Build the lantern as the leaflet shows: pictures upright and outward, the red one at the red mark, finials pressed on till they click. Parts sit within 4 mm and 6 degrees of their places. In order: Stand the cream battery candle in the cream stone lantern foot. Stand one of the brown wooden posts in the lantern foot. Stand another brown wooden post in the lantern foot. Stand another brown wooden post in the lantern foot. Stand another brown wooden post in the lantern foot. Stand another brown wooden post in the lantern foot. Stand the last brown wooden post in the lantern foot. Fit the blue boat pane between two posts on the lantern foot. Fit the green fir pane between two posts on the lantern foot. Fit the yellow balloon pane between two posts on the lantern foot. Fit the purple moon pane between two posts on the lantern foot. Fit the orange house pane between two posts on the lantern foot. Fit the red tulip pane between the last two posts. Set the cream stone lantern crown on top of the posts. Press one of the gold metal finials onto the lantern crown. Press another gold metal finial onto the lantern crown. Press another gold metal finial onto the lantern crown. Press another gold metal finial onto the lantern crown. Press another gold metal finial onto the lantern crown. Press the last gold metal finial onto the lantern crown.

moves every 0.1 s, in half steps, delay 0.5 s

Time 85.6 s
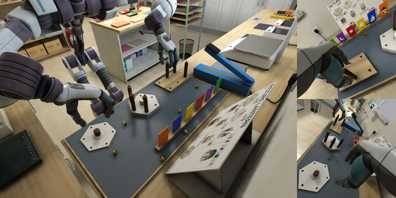C541 R446599344500600500583500556062t521517653i530599655m505599655e328571369 L519622466499600500430499571042t521473653i530411654m506411654e541543592

Lt500495500i500504500m500504500
Lt500495500m500504500
Lt500496500i500504500m500504500
Lt500496500i500504500m500504500
Li500504500m500504500
Lt500497500i500504500m500504500
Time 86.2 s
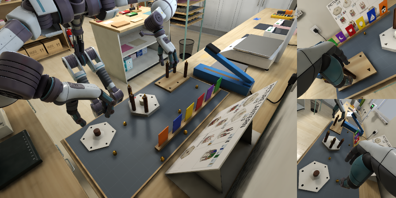C541 R445599344500600500583500556062t521517653i530599655m505599655e328572369 L519623466499600500430499571039t521471653i530412654m506412654e541543591

Lt500496500i500504500m500504500
Li500504500m500504500
Lt500496500i500504500m500504500
Lt500496500i500504500m500504500
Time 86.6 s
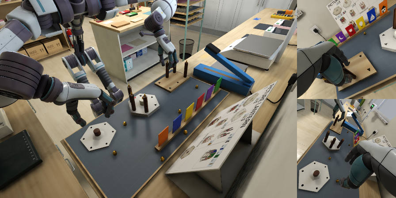C541 R445599344500600500583500556062t521517653i530599655m505599655e328572369 L519623466499600500430499571028t521466653i530417654m506418654e541543591

Lt500496500i500504500m500504500
Lt500496500i500504500m500501500
Lt499501500i500504500m500499500
Li500504500
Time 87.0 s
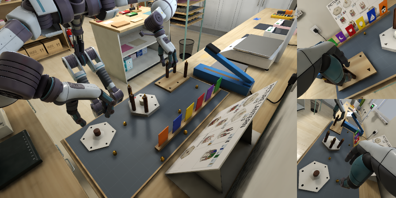C541 R445599344500600500583500556062t521517653i530599655m505599655e328572369 L519623466499600500430499571020t522463653i530421654m506422654e541543591

Li500504500
Li500505500
Li500505500
Lt500498500i500501500
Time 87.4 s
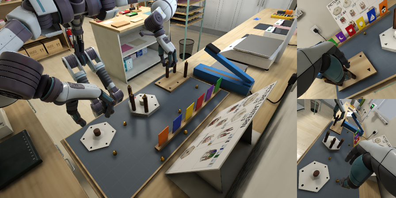C541 R445599344500600500583500556062t521517653i530599655m505599655e328572369 L519623466499600500430499571013t522459654i530427654m506425655e541543591

Lt501487497i500505498m500504499
L502492500t500496500i500502500m500503500
L502480500t500496499i500502499m500502499
L502462500t501487496i500508497m500506497
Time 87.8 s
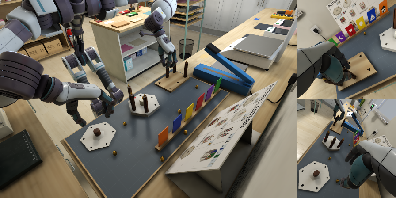C541 R445599344500600500583500556062t521517653i530599655m505599655e328572369 L519623466499600500430499571012t521461653i530432655m506424655e541543591

L498448500t502476491i499514494m500509496
L493444495500498498500t502475490i499513494m500511495
L485452485500496498500i499512494m501512495
L473470470502492500500t502478491e514476448
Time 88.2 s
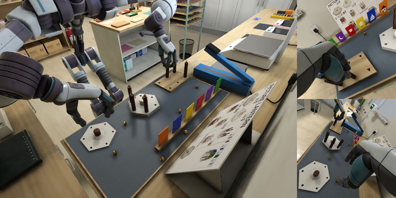C541 R445599344500600500583500556062t521517653i530599655m505599655e328572369 L520622466499600500430499571007t522457653i530435654m506424655e541543592

L463484458502490500500m501513495e519478424
L457494451500486500500i500512495e518484406
L453502448500486500500e517492401
L452500446500486498500i500513494e515490393
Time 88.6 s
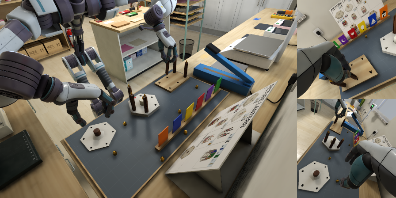C541 R445599344500600500583500556062t521517653i530599655m505599655e328572369 L519612465500600500429500570001t522453652i529440652m505424655e541540591

L451504448500486498500e509494390
L449504447500486498500t501477491m502513494e505496391
L452498446500486500500e498494394
L451506450500486500500e494500393
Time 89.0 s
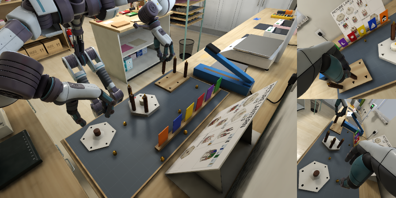C541 R445599344500600500583500556062t521517653i530599655m505599655e328572369 L512609459500600500425500566001t522454652i529440652m505424655e544537579

L453504450500486498500e492500396
L453500450500486498500e485498397
L451498448500486500500e481498398
L449502449498484500500e479502400
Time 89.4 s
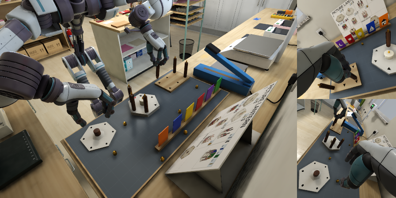C541 R446598344500600500583500557062t521517653i530599655m505599655e328571369 L503609448500600500418501558001t522454652i530441652m505424655e546535558

L448506451500486498500
L453500450500486498500
L458508455500488500500
L466520465500490500500
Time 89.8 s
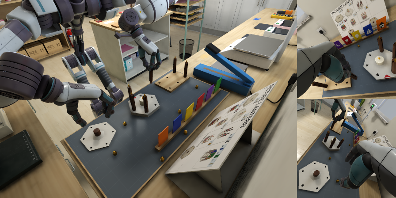C541 R446599344500600500583500557062t521517653i530599655m505599655e328571369 L493610438501600500413501550001t522454652i530441652m506424655e544535537

L478528475498494500500e480514455
L488528488498496500500
L496522497
L500516502500500500500t500477492m501514494
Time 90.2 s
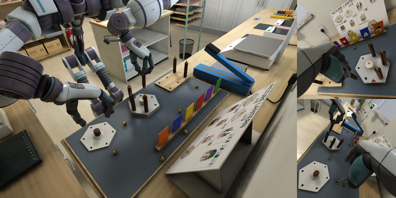C541 R445599344500600500583500556062t521517653i530599655m505599655e328572369 L482611427501600500408501539001t522454652i530441652m506424655e538537514

hold
hold
hold
L498500498502496498500e491488484
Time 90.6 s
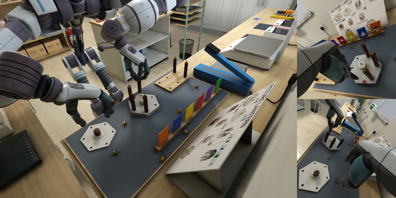C541 R445599344500600500583500557062t521517653i530599655m505599655e328571369 L478615422501600499406502535001t522454652i530441652m506424655e535539508

L497502493505490497500e485478471
L496502489505488497500e481474464
L498502489505488497500e482476468
L499502496505492497500e486484477
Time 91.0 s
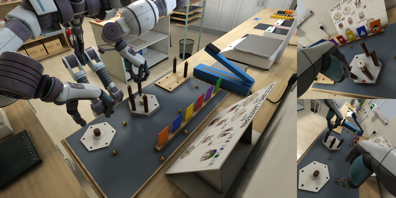C541 R445599344500600500583500556062t521517653i530599655m505599655e328571369 L478617422501600499406502535001t522454653i530441652m506424655e535540508

L502498498
hold
hold
hold
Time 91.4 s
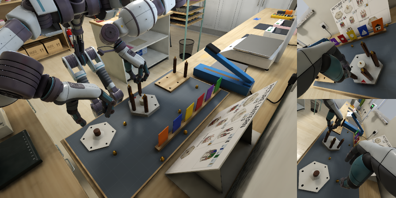C541 R445599344500600500583500556062t521517653i530599655m505599655e328571369 L478617421503600501405502530001t522454653i530441652m506424655e533537503

L500502500500502500500
L500504500500504500500i499513494m500515493
L502504502
L502504502
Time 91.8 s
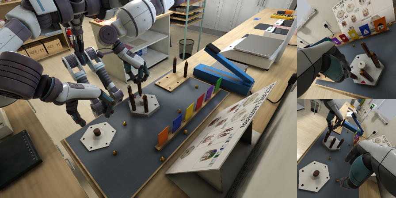C541 R445599344500600500583500556062t521517653i530599655m505599655e328571369 L478617421504600504404503527001t522454653i530441652m506424655e531535501

hold
L500504500t499479492i497510495m501514494
L500500500
Lt498482493i498509496m501513494
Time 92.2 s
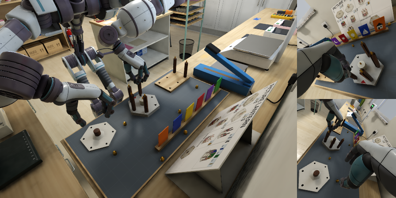C541 R445599344500600500583500556062t521517653i530599655m505599655e328571369 L478618421504600504404503529001t522454653i531442652m506424655e531535501

hold
hold
hold
hold
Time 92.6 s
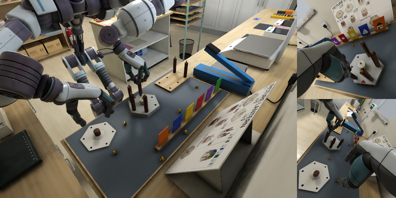C541 R445599344500600500583500556062t521517653i530599655m505599655e328571369 L478618421504600504404503529001t522454653i530442652m505425655e532536501

L500500498500502502500
L500500498498504502500
L500498498498504502500
L500498500498504500500
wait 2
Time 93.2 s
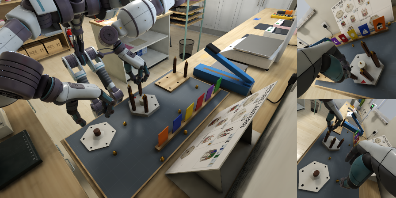C541 R445599344500600500583500556062t521517653i530599655m505599655e327571369 L478618421504600504404503529001t521455653i530442653m505425655e532536501

hold
L498500500
L496502499500502502500
hold
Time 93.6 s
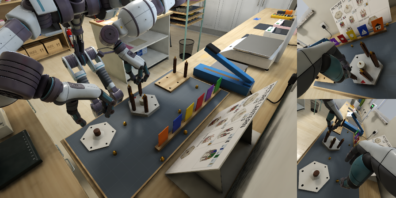C541 R446599344500600500583500556062t521517653i530599655m505599655e328571369 L478618421504600502405503531001t521455653i530442652m505425654e532535502

L498502500
L500502500
L500504500
L500506500
L500506500t497484495i499507497
